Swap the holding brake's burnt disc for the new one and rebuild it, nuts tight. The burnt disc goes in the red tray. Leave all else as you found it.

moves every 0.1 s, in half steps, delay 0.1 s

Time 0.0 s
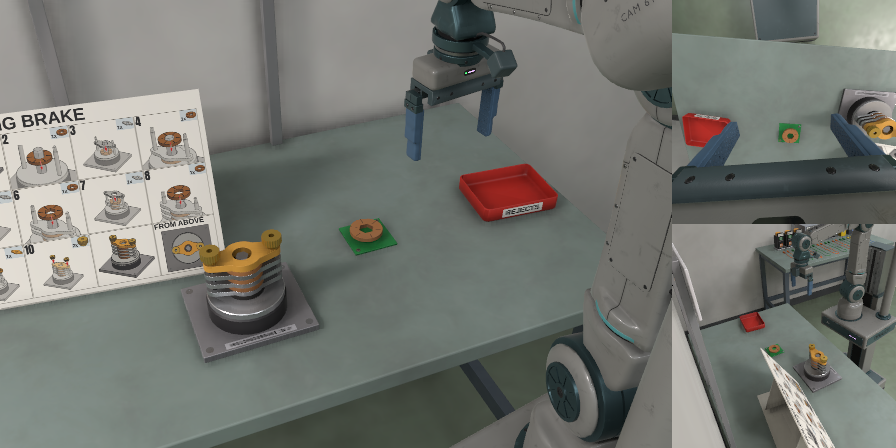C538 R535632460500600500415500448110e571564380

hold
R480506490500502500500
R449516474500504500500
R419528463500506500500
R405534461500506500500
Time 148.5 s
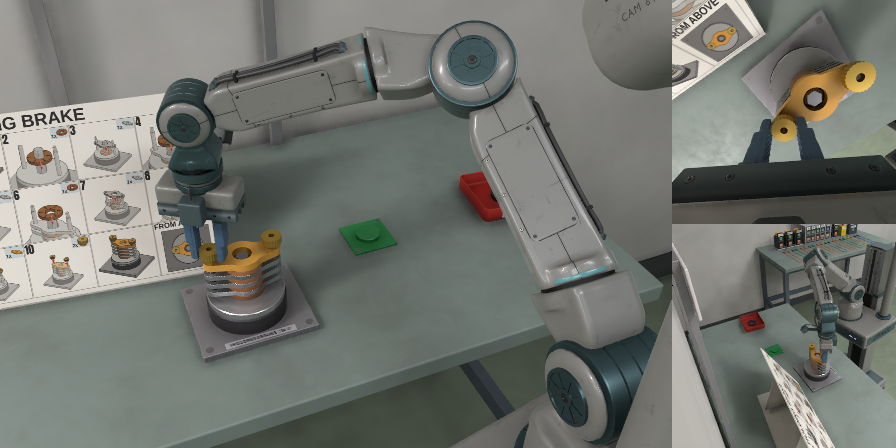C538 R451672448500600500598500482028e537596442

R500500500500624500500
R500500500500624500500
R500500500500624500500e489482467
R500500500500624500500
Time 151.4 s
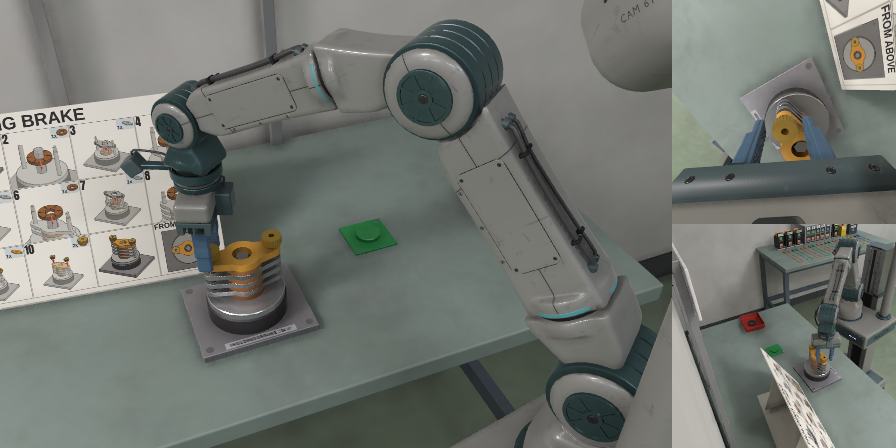C538 R452672448500600500492500600044e525583411

R500500500500376500500
R500500500500376500500
R500498500500376500500
R500498500500376500500e516508532
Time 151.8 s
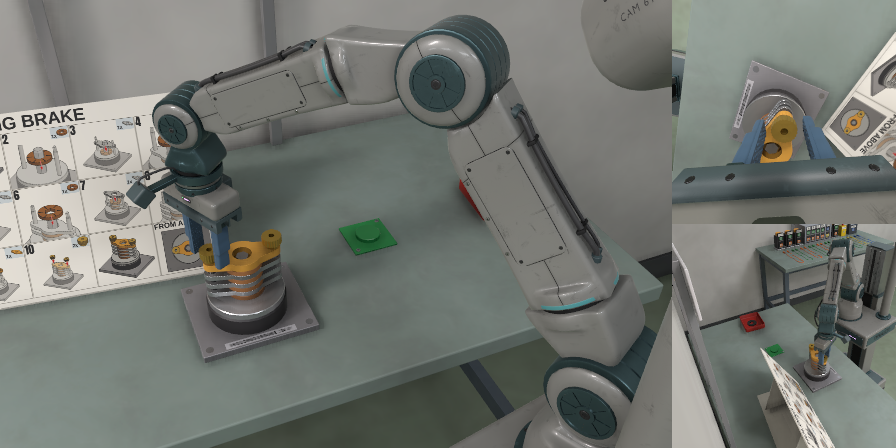C538 R452672449500600500417500556044e528584416

R500500500498376499500
R501500502498376499500
R500500500500376500500
R501498498500378500500
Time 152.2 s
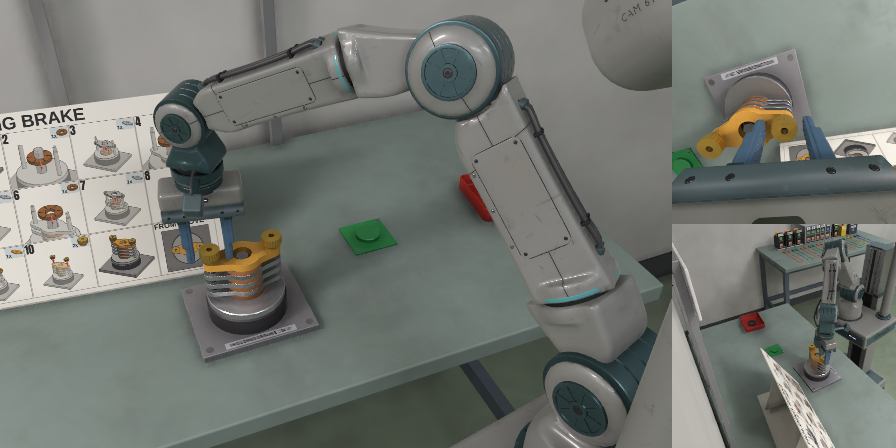C538 R451672449500600500405500470044e530585423

R500500500500378500500
R499500502500376500500e512516537
R500500500500376500500
R500500500500376500500
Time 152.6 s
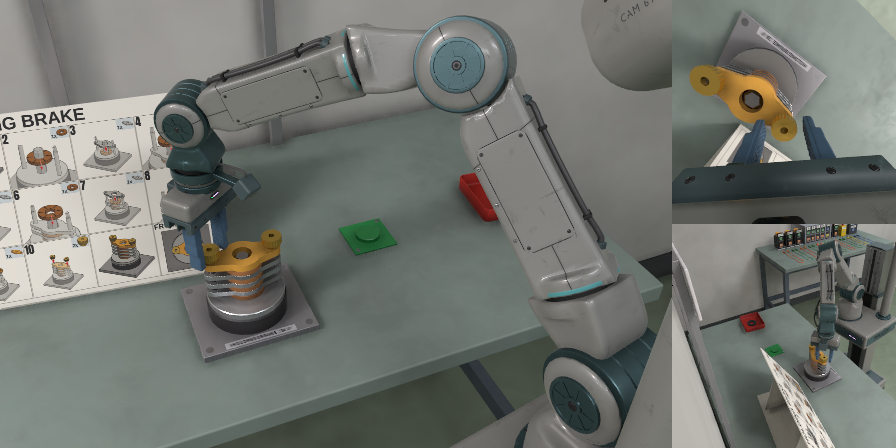C538 R450672449500600500453500412044e533588429

R500500500500376500500
R500500500500376500500e510524536
R499500502500376500500
R499502502500376500500
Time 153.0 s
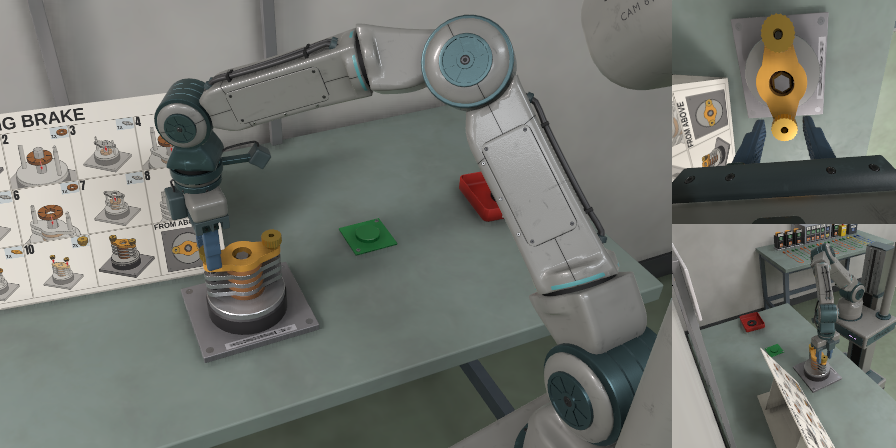C538 R450672448500600500550500414044e535592436

R500500500500376500500
R501500498500376500500e511528534
R502500499500378500500
R502502501500378500500
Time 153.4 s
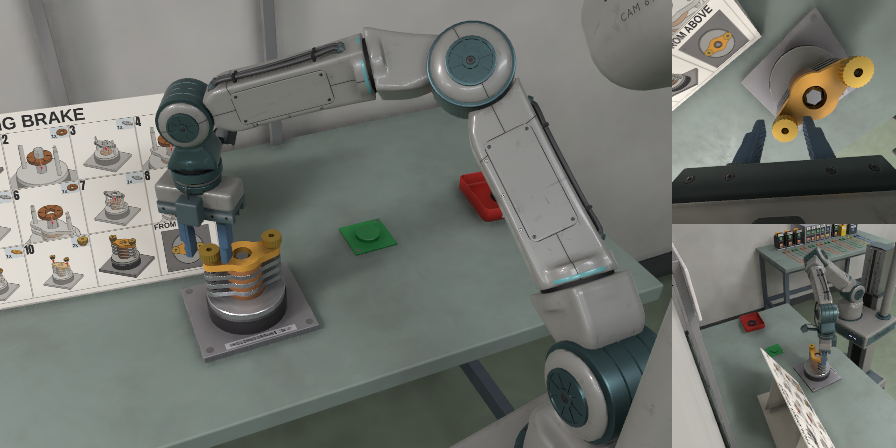C538 R451672448500600500599500486044e537597443

R501500498500376500500e505534531
R501500498500376500500
R498500499500376500500
R498500499500380500500e501534525
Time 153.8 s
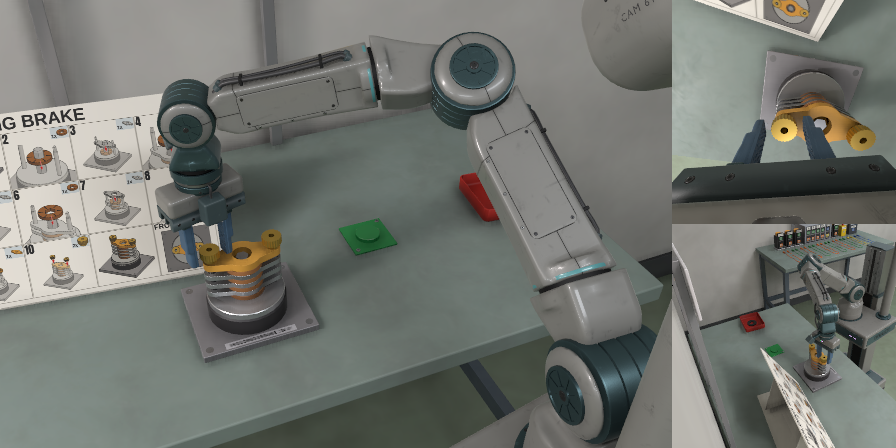C538 R452672448500600500573500568044e538604450

R500500500500404500500
R502500501500432500460
R502500499500464500460
R500500500500488500460
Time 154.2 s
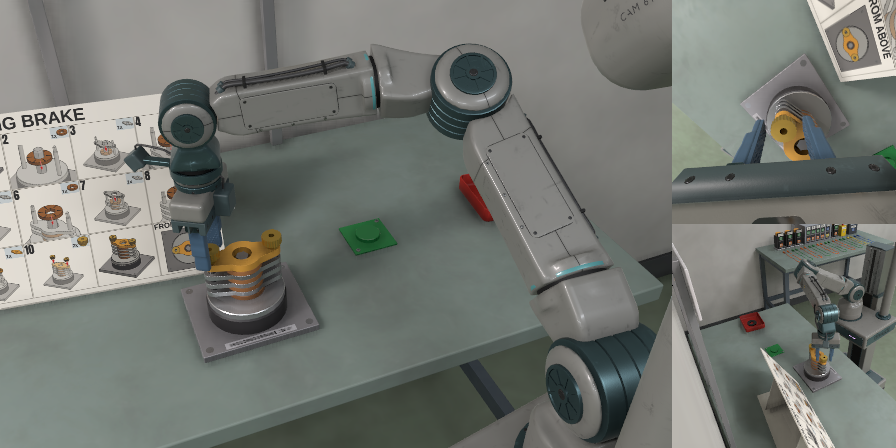C538 R452672448500600500512500599044e539609454

hold
R500500500500500500500
hold
R500500500500500500471
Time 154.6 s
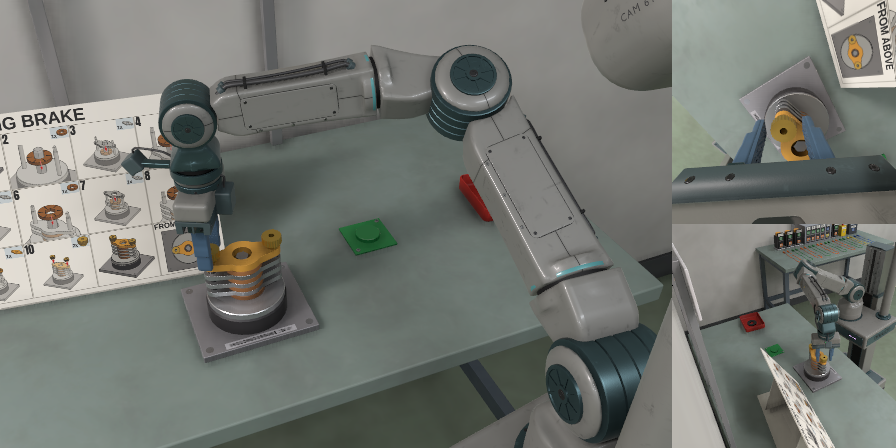C538 R452672448500600500506500600029e539610454

hold
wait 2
R500500500500550500500
R500500500500600500500e499476483
R500500500500622500500
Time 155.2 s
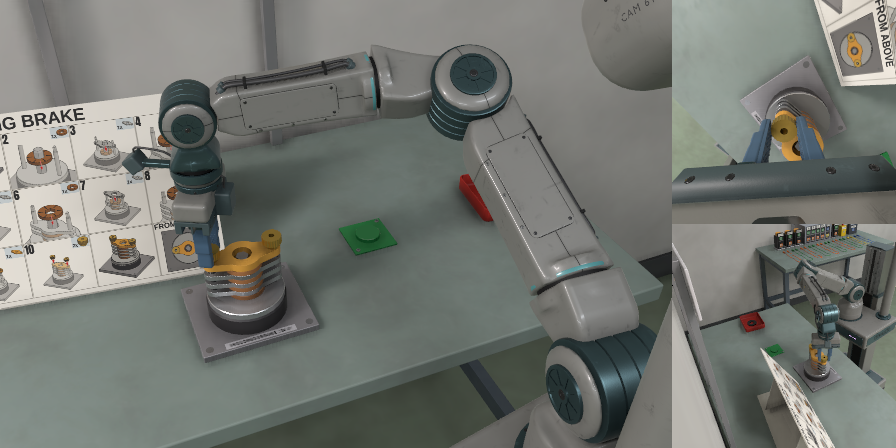C538 R452672448500600500509500600028e539609453

R500500500500624500500
R500500500500624500500e496468472
R500500500500624500500
R500500500500624500500
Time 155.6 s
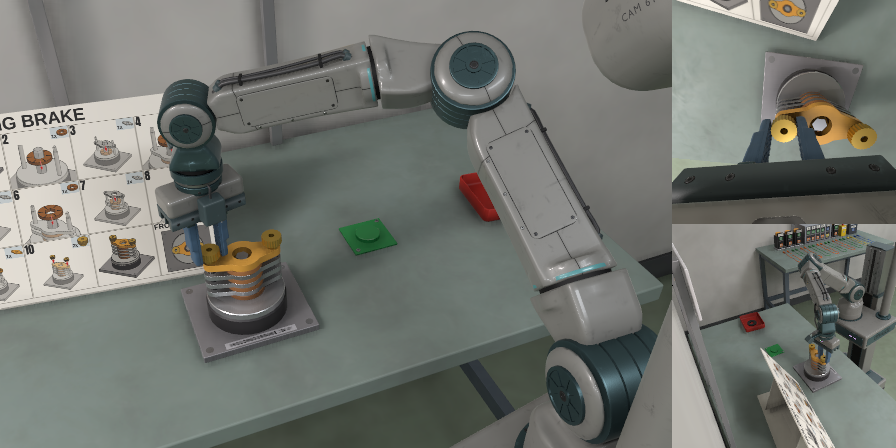C538 R451672448500600500582500557028e538602448

R500500500500624500500e495470469
R500500500500624500500
R500500500500624500500
R500500500501624498500e489476467
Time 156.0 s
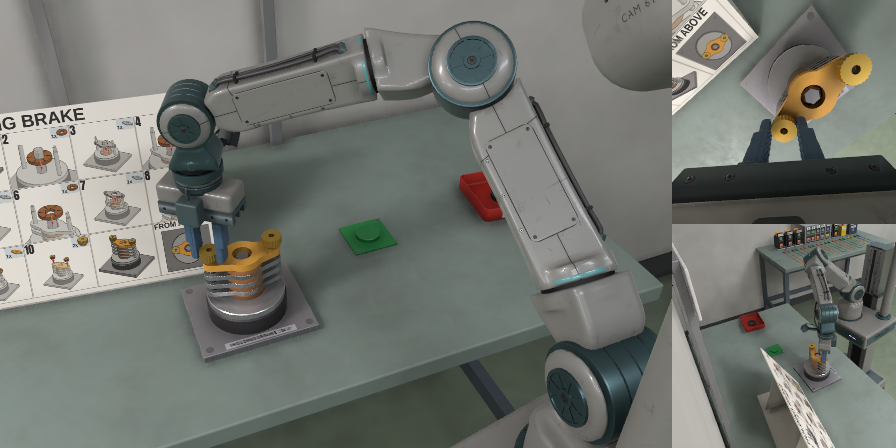C538 R451672448500600500592500461028e537596441

R500500500501624498500
R500500500500624500500
R500500500500624500500
R500500500500624500500e488484469
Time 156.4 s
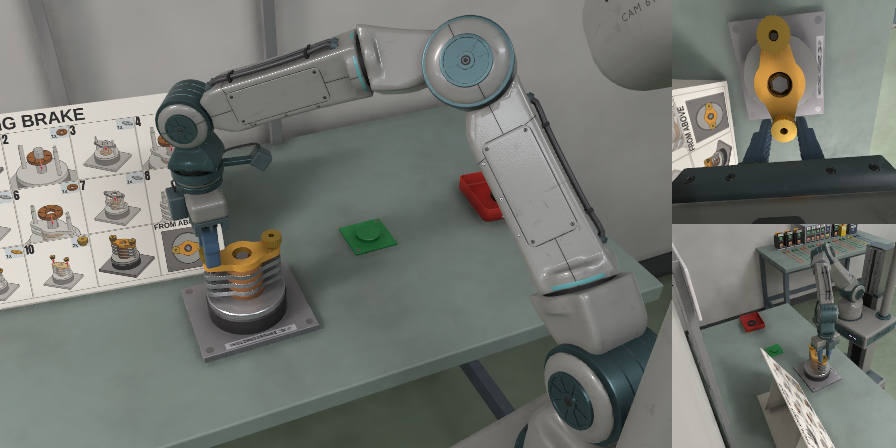C538 R450672448500600500526500404028e535590434

R500500500500624500500
R500500500500624500500
R500500500500624500500
R500500500500624500500
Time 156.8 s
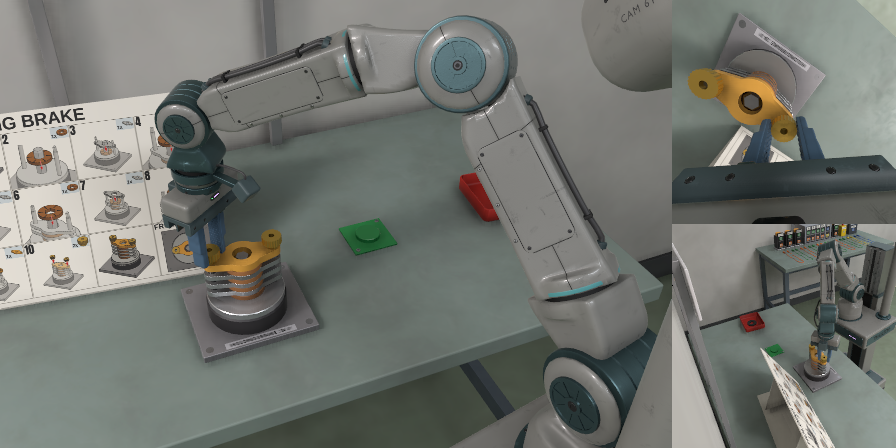C538 R451672449500600500441500419028e532587427

R500500500500624500500e487492475
R498500499500624500500
R498500499500624500500
R498500499500624500500
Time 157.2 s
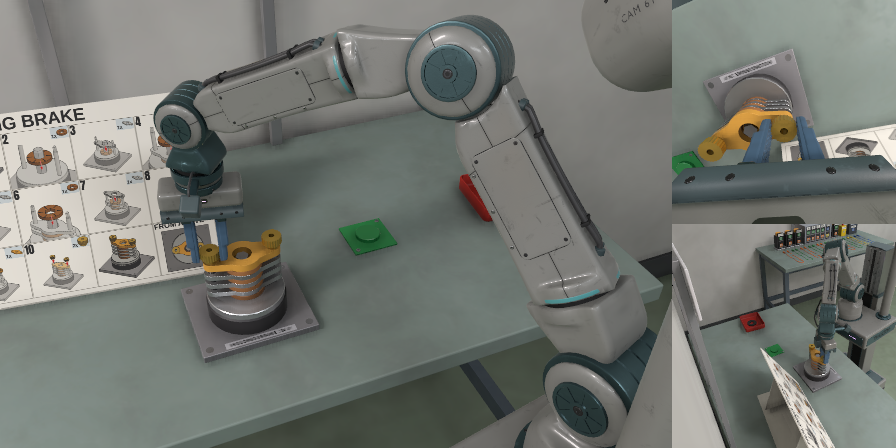C538 R451672449500600500400500496028e530585421

R500500500500624500500
R500500500500624500500
R500500500500624500500e489496480
R500500500500624500500
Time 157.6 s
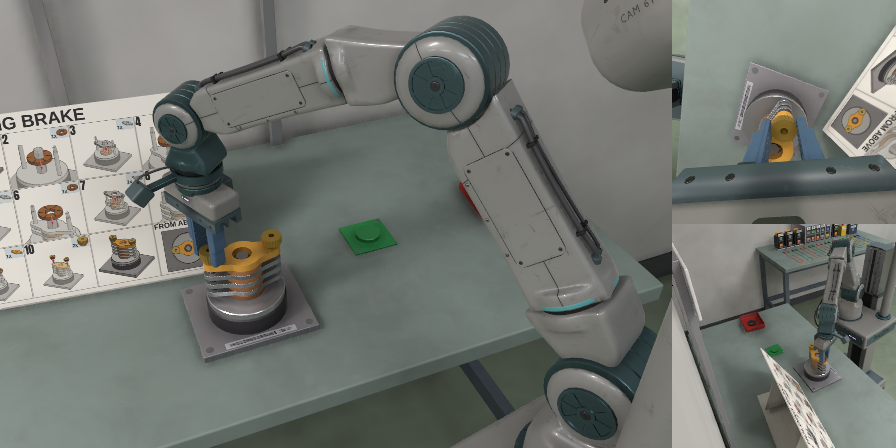C538 R452672449500600500435500576028e527583415

R500500500500618500500
R500500500500596500500
R500498500500568500519
R500498500500536500500
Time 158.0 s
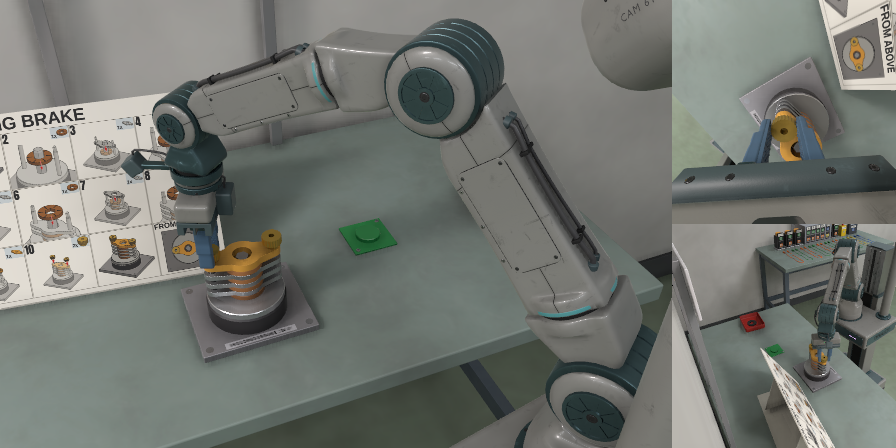C538 R452673448500600500504500600028e524583410

hold
R500502500500502500500
hold
hold
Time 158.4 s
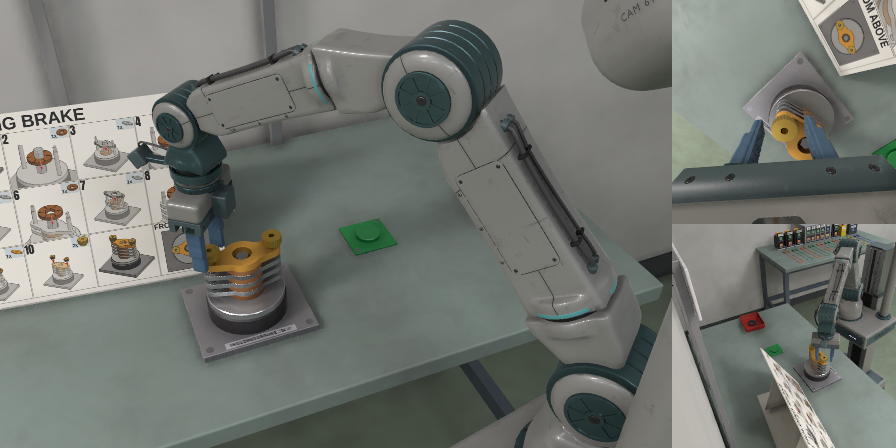C538 R452672448500600500527500596047e524583409

hold
R502500501500450500495
R502500501500400500500
R502500501500378500500
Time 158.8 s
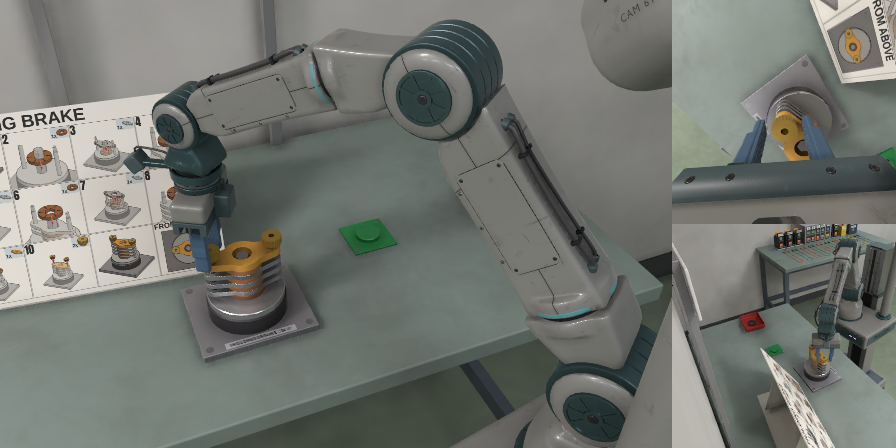C538 R452673448500600500504500600042e524583410

R501500498500376500500e516504530
R501502498500376500500
R501502502500376500500
R500502500500376500500
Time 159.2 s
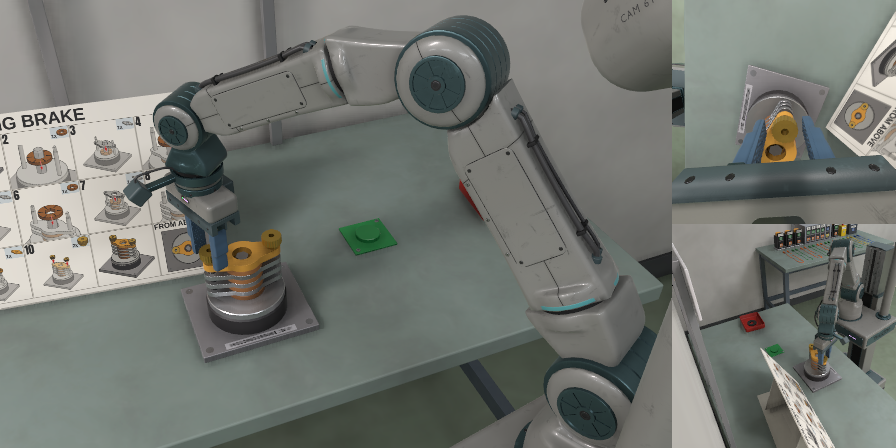C538 R452673449500600500432500573042e527584416

R498500499500376500500
R500500500500376500500
R500500500500376500500e513510533
R500502500501376498500
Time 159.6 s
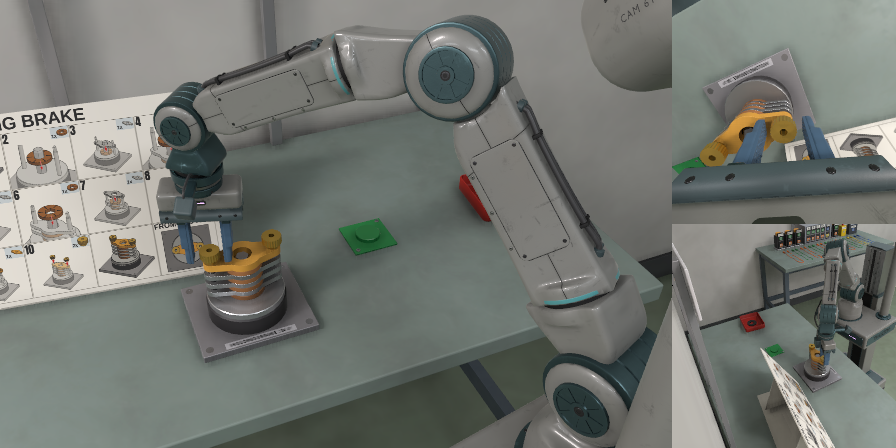C538 R451673449499600500402500481042e530585421

R499500502501376498500
R499500502500376500500
R502500501500378500500e514516536
R502500501500378500500
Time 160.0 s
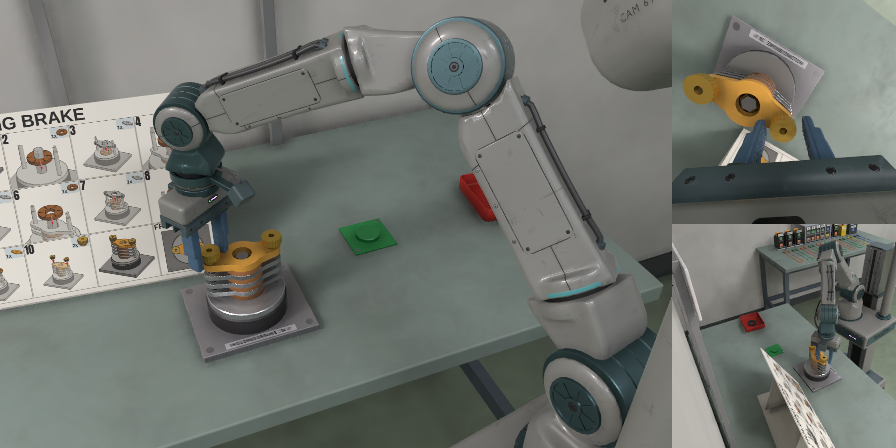C538 R450673449500600500444500417042e532587427

R500500500500376500500
R500500500500376500500
R500502500501380498500
R500502500501404498500e507522531
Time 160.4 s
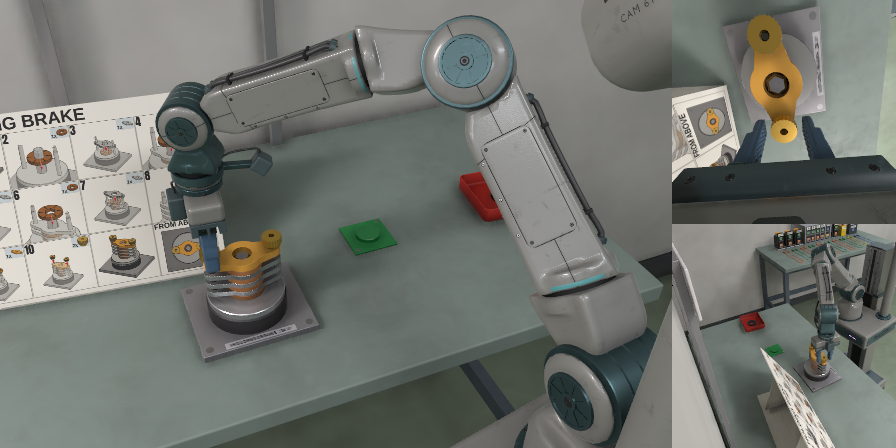C538 R450673448500600500530500404042e535591434

R500502500500432500460
R500502500500464500460
R500500500500488500463
hold
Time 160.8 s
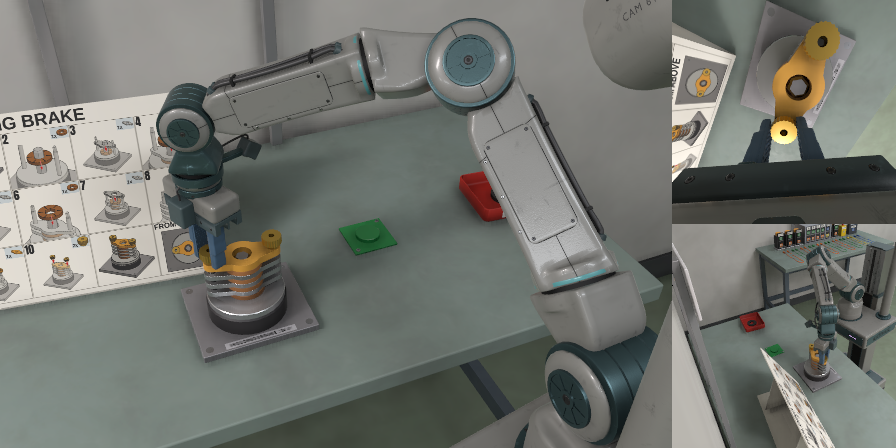C538 R450673448500600500574500433028e536594439

hold
hold
R499500502500550500500
R500500500500600500500
R500500500500624500500
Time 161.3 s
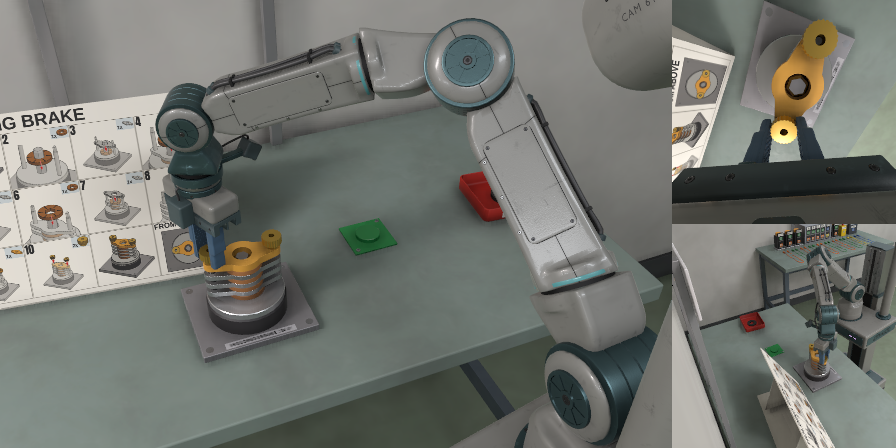C538 R450673448500600500572500431028e536594438

R500500500500624500500
R500500500500624500500e488482469
R500500500500624500500
R500500500500624500500
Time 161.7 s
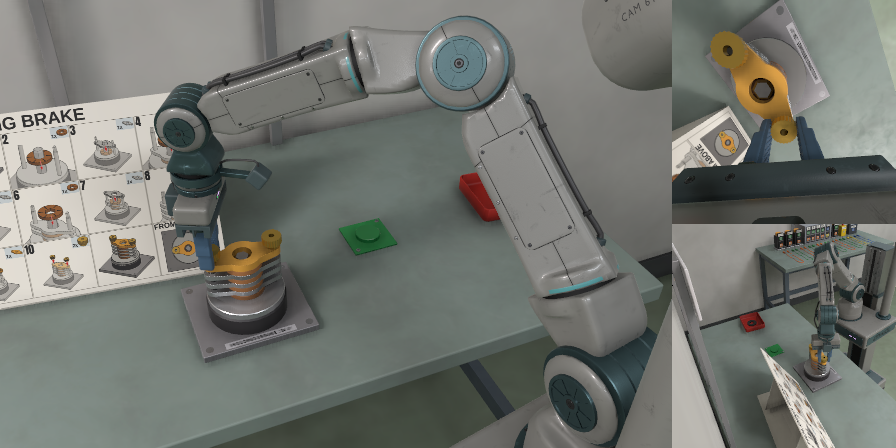C538 R450674449500600500482500402028e533589431

R500500500500624500500
R500500500500624500500
R500500500500624500500e490490472
R500500500500624500500
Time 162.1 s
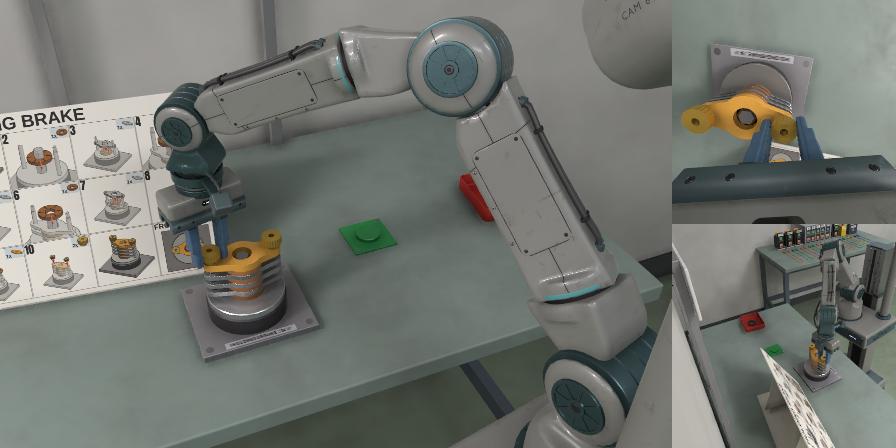C538 R451674449500600500412500453028e530586424

R500500500500624500500
R500500500500624500500
R500500500500624500500e488496476
R498500499500624500500
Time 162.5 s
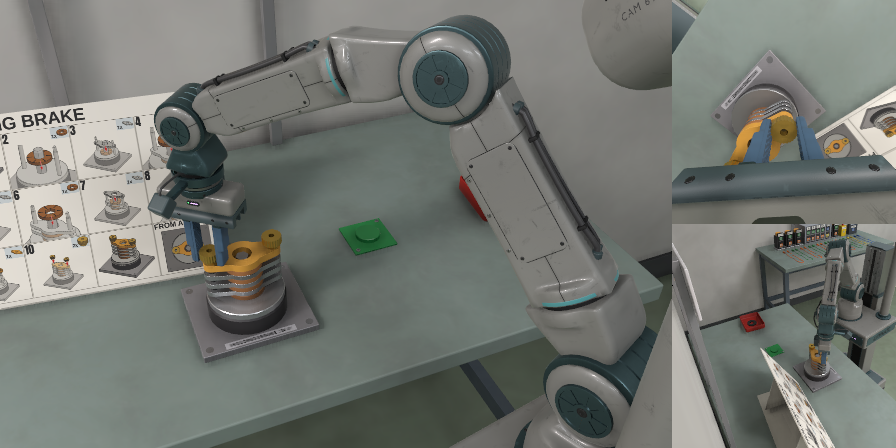C538 R451674449500600500408500539028e528584418

R498500499501624498500
R499500498501624498500
R498502499500620500500
R498502499500596500500
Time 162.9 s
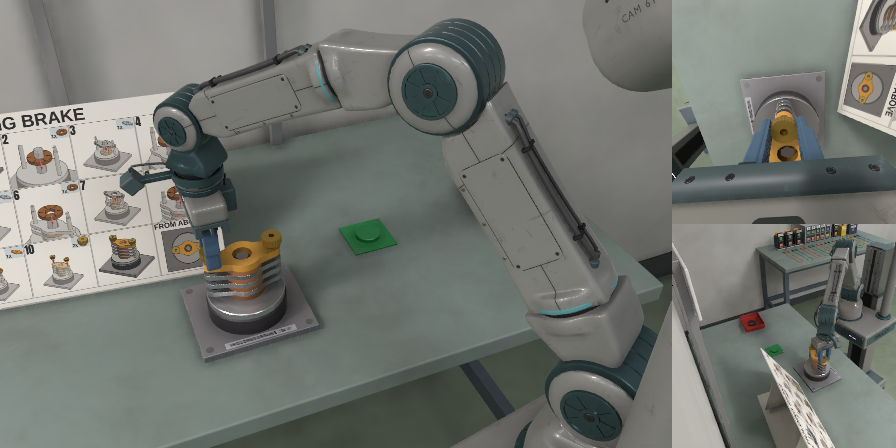C538 R452674449500600500474500596028e525584412

R500502500502568501520e496498493
R500502500502536501500
R500500500500514500500
hold
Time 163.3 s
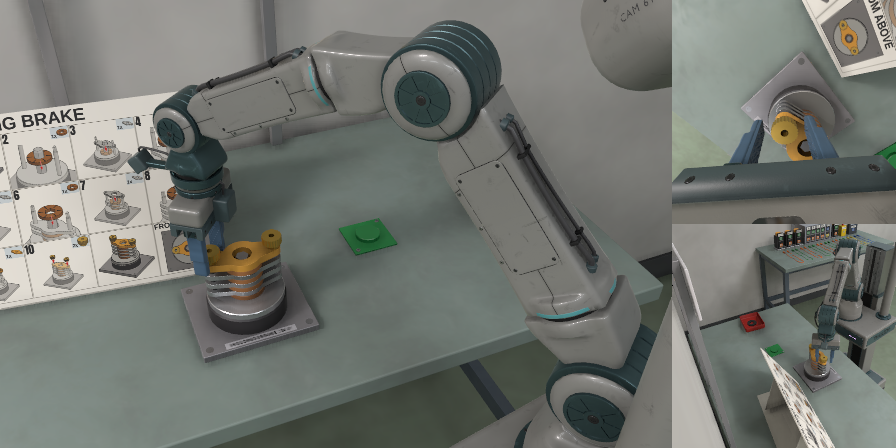C538 R452674448500600501526499597048e524583410

R500500500
hold
hold
R500500500500450500495
R500500500500400500500
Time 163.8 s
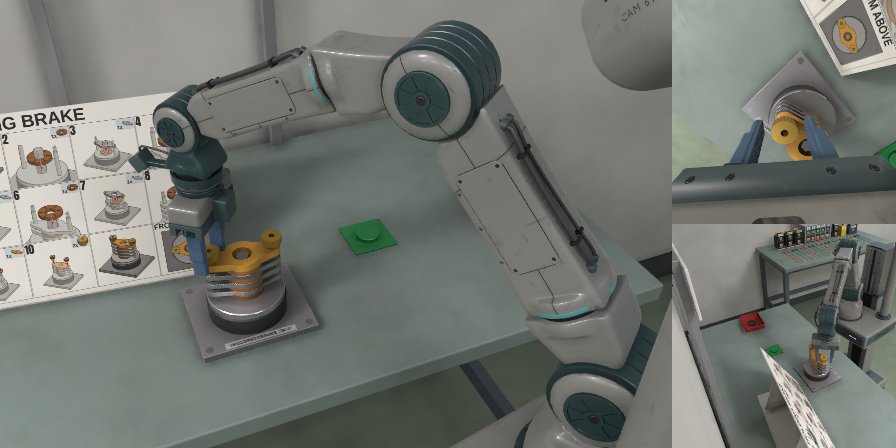C538 R452674448500600500527500596048e524583410

R501498502500376500500
R501498502500376500500
R500498500500376500500
R500498500500376500500
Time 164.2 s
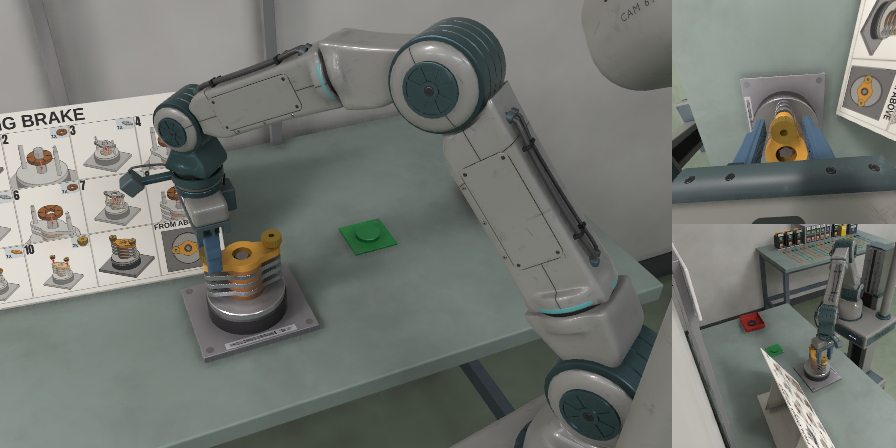C538 R452674449500600500450500587043e526584414

R500498500500376500500
R500500500500376500500e515508534
R498500499500376500500
R500502500500376500500
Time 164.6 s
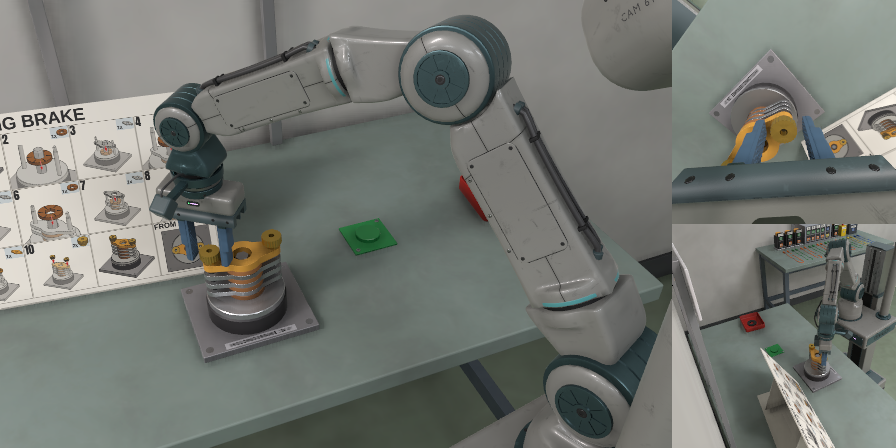C538 R451673449500600500401500515043e529585420

R500500500501376498500
R502500501501376498500
R502500501498378499500e514516536
R502500499498378499500
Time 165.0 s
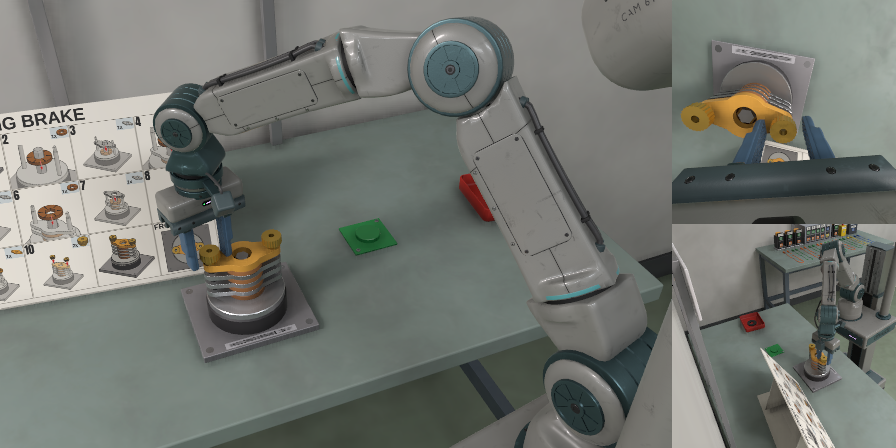C538 R450673449500600501420500440043e531587426

R500500500500376500500
R498500499500376500500
R500500500500376500500e512520535
R502500501500380500500
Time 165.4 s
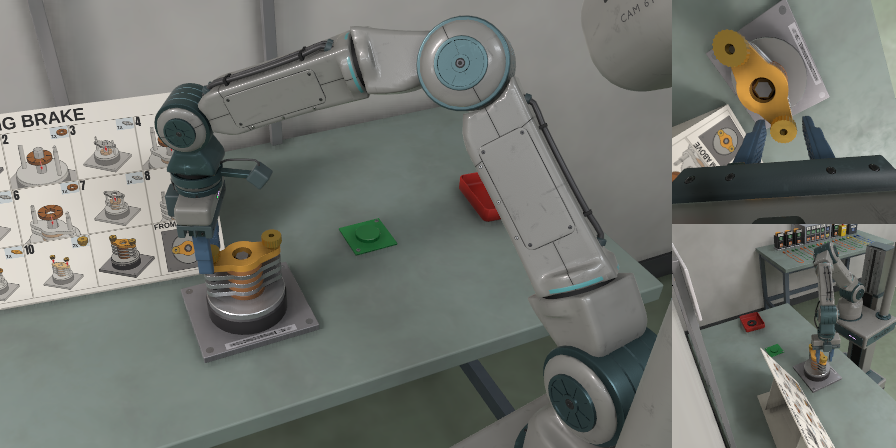C538 R450674448500600500507500400043e534590433

R500500500500404500500
R498500499500432500460
R498502499500464500460
R502500501500488500469
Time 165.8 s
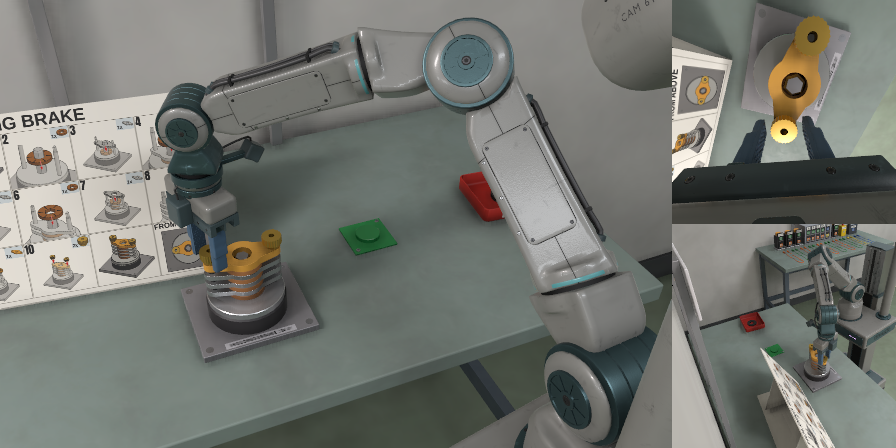C538 R450673448500600500567500426043e536594438

hold
hold
hold
R500500500500550500500e497494491
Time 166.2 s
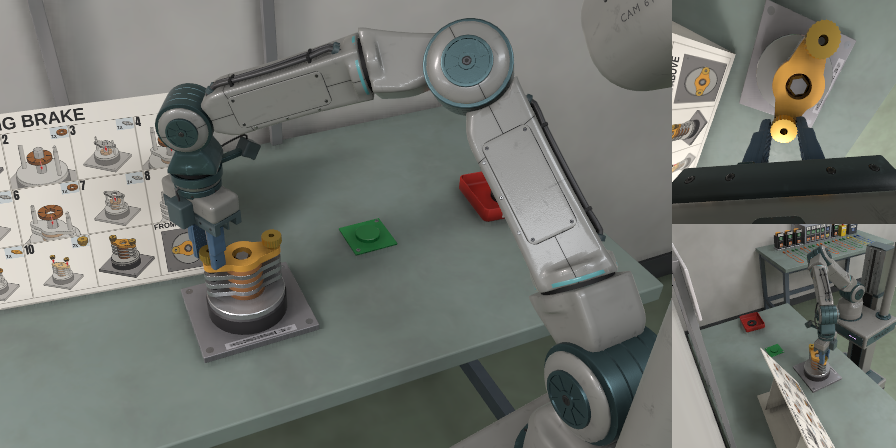C538 R450674448500600500574500433029e536594438

R500500500500600500500
R502500501500622500500
R502500501500624500500
R502500501500624500500
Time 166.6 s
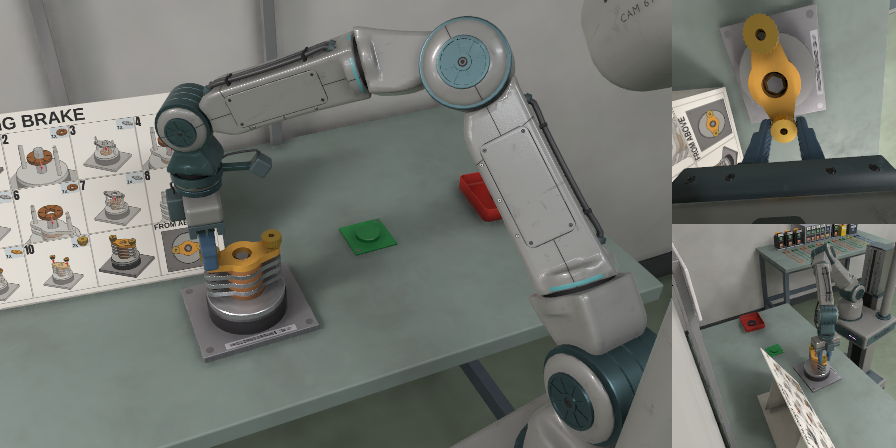C538 R450674448500600500516500401029e534591434

R502502501501624498500e488486471
R502500501501624498500
R502500501500624500500
R502500501500624500500
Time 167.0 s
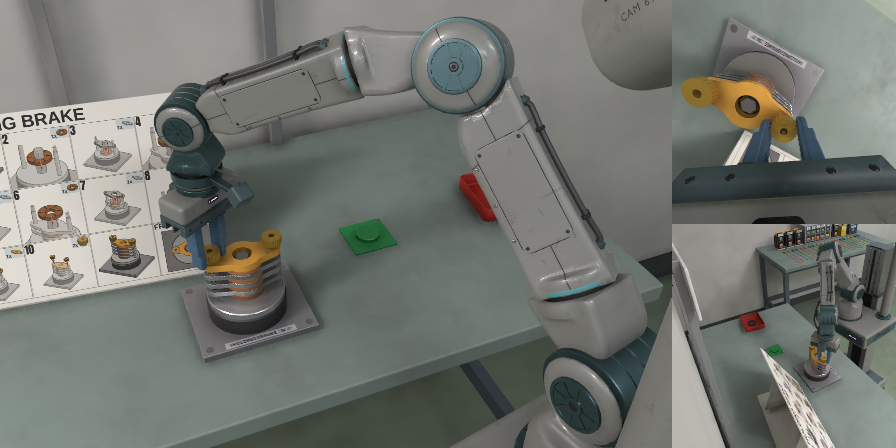C538 R450674449500600500433500426029e532588428

R500500500500624500500
R500500500500624500500e487492473
R500500500500624500500
R500500500500626500500
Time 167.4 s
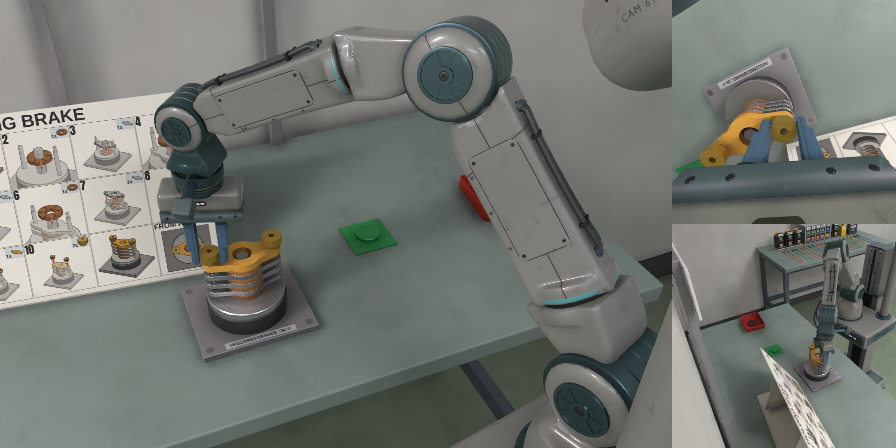C538 R451674450500600500400500506029e529585421

R500500500500626500500
R500500500500626500500
R500500500500624500500e488496478
R498500499500624500500
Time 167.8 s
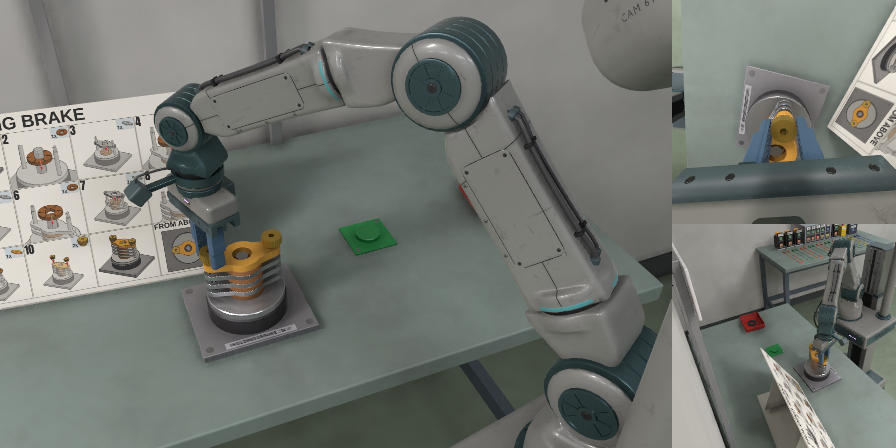C538 R452674449500600500443500582028e526584415

R498500499500622500500
R498500501500600500500
R498500501502572501520
R498500501502540501500
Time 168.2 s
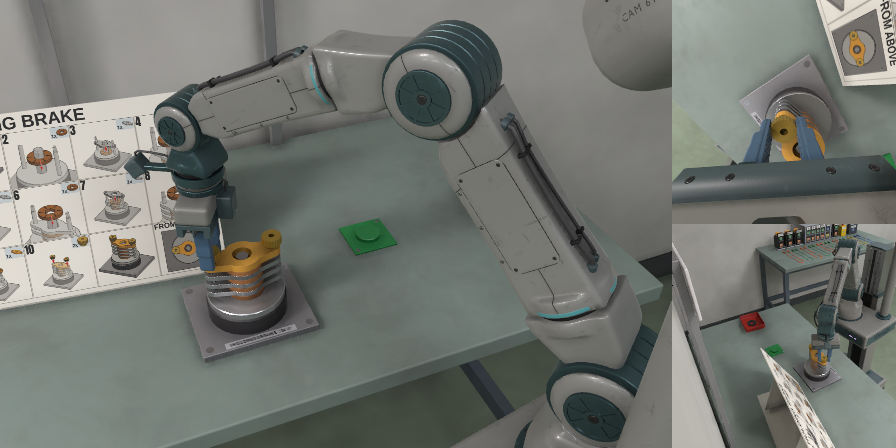C538 R452674448500600500515500599029e524583411

R498500499
hold
hold
hold
R501480498500452500500
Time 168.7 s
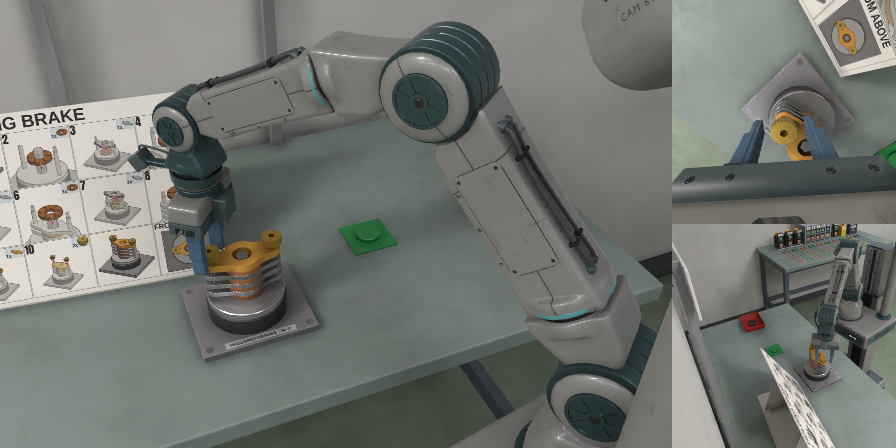C538 R451674448500600501527500596048e523583409

R504460499498406499500
R517454505500390500500e534488519
R532464512500396500500e542484519
R551478519500400500500
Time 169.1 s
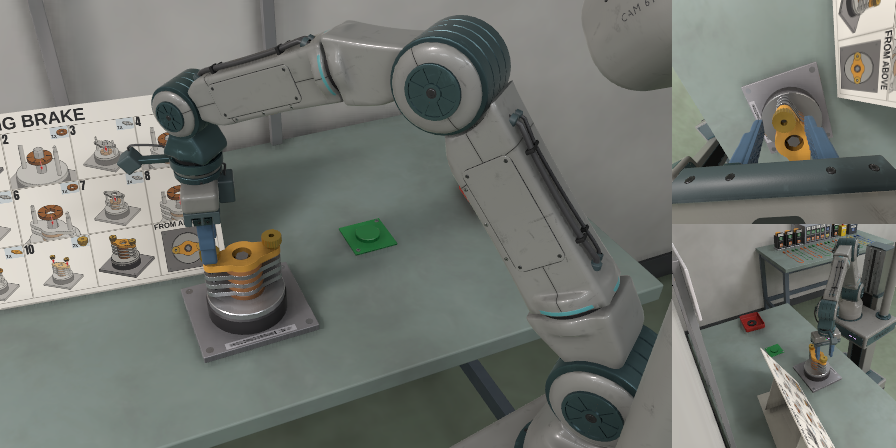C538 R453668449500600500475500597048e527582411

R562488523501400498500
R567498526500400500500
R565504526500400500500
R556516523498400499500
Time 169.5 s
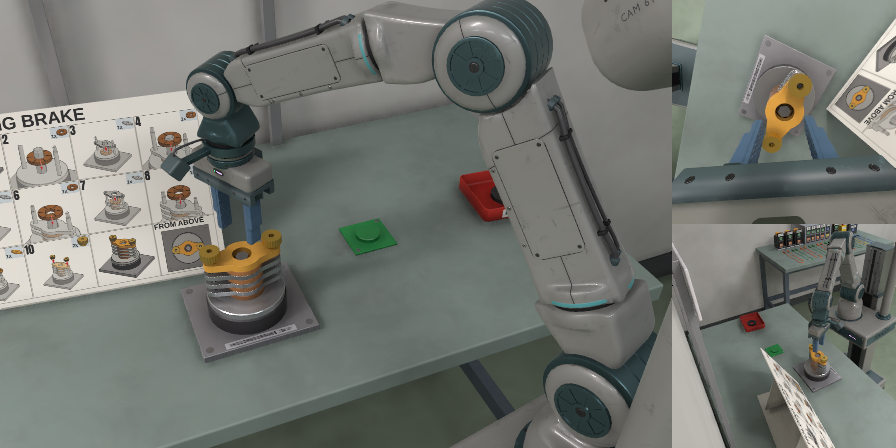C538 R463664453500600501422499563048e538577414

R541526516501400498500
R522534511501408498500
R509534505500416500500
R501528502500418500500e505512531
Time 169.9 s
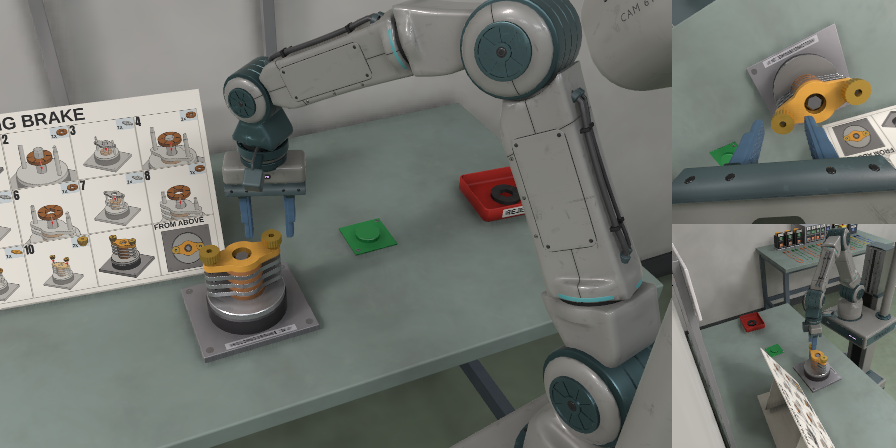C538 R473669458500600500401500488048e543576417

R499520502500424500500
R499510502500452500500
R500504500
hold
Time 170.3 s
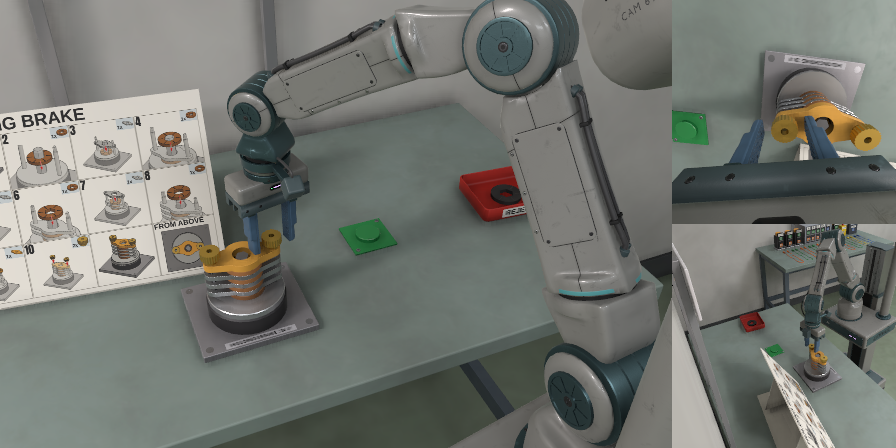C538 R472674458500600500417500444048e545578422

hold
R500500500500500500460
R500500500500500500460
R500500500500500500467
